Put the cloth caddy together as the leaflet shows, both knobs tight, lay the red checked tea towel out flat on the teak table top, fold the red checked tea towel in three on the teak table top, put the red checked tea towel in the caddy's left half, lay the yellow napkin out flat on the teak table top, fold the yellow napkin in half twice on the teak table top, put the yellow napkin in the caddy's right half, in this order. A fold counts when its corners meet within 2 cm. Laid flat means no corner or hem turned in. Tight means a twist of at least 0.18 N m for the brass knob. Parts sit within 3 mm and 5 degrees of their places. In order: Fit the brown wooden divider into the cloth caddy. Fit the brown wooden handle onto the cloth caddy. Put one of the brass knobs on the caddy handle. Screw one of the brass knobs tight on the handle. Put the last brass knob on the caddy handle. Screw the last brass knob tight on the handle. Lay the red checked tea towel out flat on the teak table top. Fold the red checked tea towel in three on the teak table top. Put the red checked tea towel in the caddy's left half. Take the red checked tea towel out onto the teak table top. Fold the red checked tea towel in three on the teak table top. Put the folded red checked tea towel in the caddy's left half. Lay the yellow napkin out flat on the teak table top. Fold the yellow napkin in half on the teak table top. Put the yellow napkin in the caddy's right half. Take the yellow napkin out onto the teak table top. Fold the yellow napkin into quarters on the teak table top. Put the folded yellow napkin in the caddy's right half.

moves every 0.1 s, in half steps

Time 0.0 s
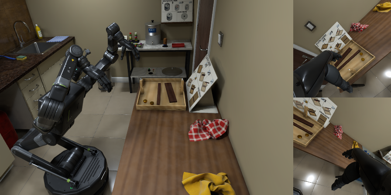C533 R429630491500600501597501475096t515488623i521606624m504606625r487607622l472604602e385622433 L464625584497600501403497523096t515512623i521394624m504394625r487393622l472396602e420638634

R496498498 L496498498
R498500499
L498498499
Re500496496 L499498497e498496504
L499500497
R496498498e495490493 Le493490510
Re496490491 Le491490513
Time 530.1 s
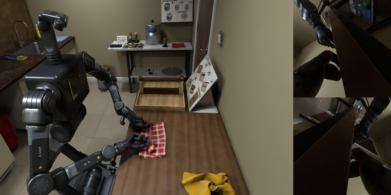C533 R490694447599516496505494600000t516542623i524555625m506554625r490543556l478542551e380675378 L491694485599515493506508600000t516459623i523445625m507445625r490457556l478458551e420665585

R495506502
hold
hold
hold
R501498498t501511496i498493497m500494497r500500501l500500501 L499500497t501488496m499506497r500500501
R498498499t500504499i499497499m500498499r500499502l500500503 L495500497498500499500t500495499i499503499m499502499r500501502l501502502
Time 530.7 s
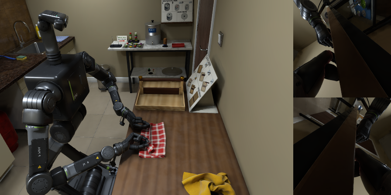C533 R490695447599515495505494600000t516542623i524555625m506554625r490543556l478542551e378676380 L490694485599514493506508600000t516459623i523445625m507445625r490457556l478458551e419666585

R495498497t500496501i500502500m500503500r500498505l501498506 L492500498t500503501i500498500m500498500r500502505l501502506
R493500496t499493501i500504500m500505500r500498508l501498507 L490500502t500506501i500497500m500496500r500502508l501502508
R490498497t499491501i500505500m500506500 L492500503t500509501i500495500m500495500r500502507
R490498497t500494501m500504501r500499505l500499503 L491500504t499506500i500497500m500497500r500501505
R487498495t500494501i500505501m500505501r500500502 L489498508t500506500i500495500m500495500r500500502l500500501
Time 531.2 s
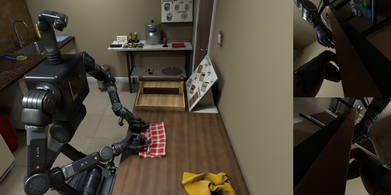C533 R488694446599515495506494600012t515533624i523560625m506560625r490541565l479539559e376676379 L488694486599513493506509599011t515467624i523440625m506440625r490460565l479461559e418666586

R485498494t500497500i500503500 L486498509t500502500i500497500m500497500r500500501
R482498495t500495500i500505500m500505500 L485496508t500505500i500494500m500494500
R480498494t500499500i500501500m500501500 L482496509t500503500i500497500m500497500
R476496494t500494500i500506500m500505500 L477496510t500506500i500494500m500494500
R469496495t500498500i500502500m500502500 L471496512t500503500i500497500m500498500
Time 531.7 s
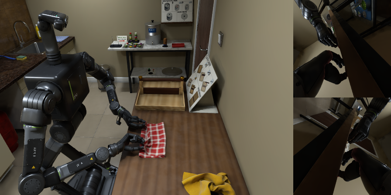C533 R483694445599515495506494600022t515529624i523565626m506565625r490541566l478539559e371675379 L483694488599513493506509599023t515472624i523434625m506434625r490460566l479461559e415664588

R466494496t500493500i500507500m500507500 L468494510t500506500i500494500m500494500
R468490497t500498500i500501500m500502500 L468492510t500503500i500498500m500498500e489488517
R472484497499500506500t500495500i500505500m500505500 L473486508502500505500t500505500i500496500m500495500
R477480497501500512500t500498500i500501500m500501500 L480480508501500512500m500498500
R479478498502498514500t500496500i500504500m500504500 L486478506502500514500t500504500i500496500m500496500
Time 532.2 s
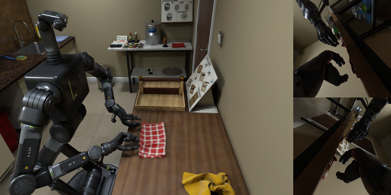C533 R475691444598519496506494600035t515522624i523572625m506572625r490541566l478539559e365671374 L475691491598517493505509599036t515478624i523428625m506428625r490460566l479461559e412661593

R480478499501498516500 L488478505501500516500m500498500
R489474499501498521500 L495474504502502522500
R502472496502498526500 L503470504502502526500
R511472497502498530500 L508470502503502529500
R511472497502498530500 L511470501502502530500
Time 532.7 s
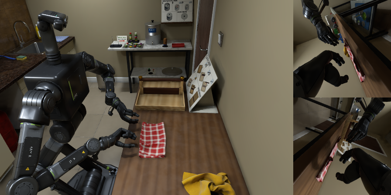C533 R472686444593537497505494600040t514520624i523574626m506574626r490541566l478539559e378660360 L474685492593535493505508600040t515481624i523426625m506426625r490460566l479461559e418654597

R509470496502498530500 L512470499504502531500
R508470497502498530500 L509470500504502531500
R510470498501498532500 L509470500502504530500
R512472499501498532500 L508470502501502532500
R511472497500498530500 L509470500501502532500
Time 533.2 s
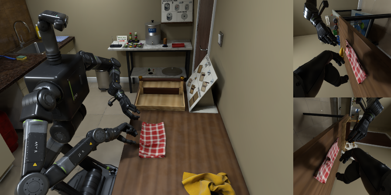C533 R474680443580560499506494600040t514520624i523574626m506574626r490541566l478539559e395647352 L476679492581558492505507600040t515481624i523425625m506426625r490460566l479461559e430643598

R511470497502498530500 L509468500502502530500
R510470498502498530500 L511470501504502531500
R510472498503498529500 L509474500502502530500
R505482498501500519500 L507482499501502521500
R503490499500500509500
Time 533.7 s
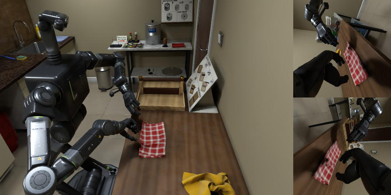C533 R476674443564577501506494600040t514520624i523574626m506574626r490541566l478539559e405639351 L478673492565576492505506600040t515481624i523425625m506426625r490460566l479461559e438633598

hold
R499498502
hold
hold
R503502499503500504500 L503502499500500504500
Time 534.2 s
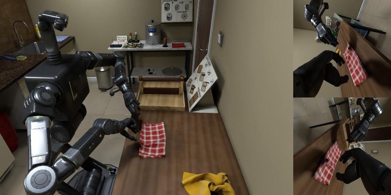C533 R476674443563578501506495600040t514520624i523574626m506574626r490541566l478539559e406639351 L478673492564576492505506600040t515481624i523425625m506426625r490460566l479461559e438632598

R505504498503500508500t501501500i500499500m500499500 L504504497500502509500t500499500i500501500m500501500
R508508497504498513500 L508508497499502515500t500496500m500502500
R510510498506498519500 L513512498499502520500t500498500
R512514499506498523500t500505499i500498499m500498499 L515514497497504523500t500498500
R514514498507496526500t500502500i500498500m500498500 L515514497498504526500t501494499i500503500m500503499r500500498l500500498
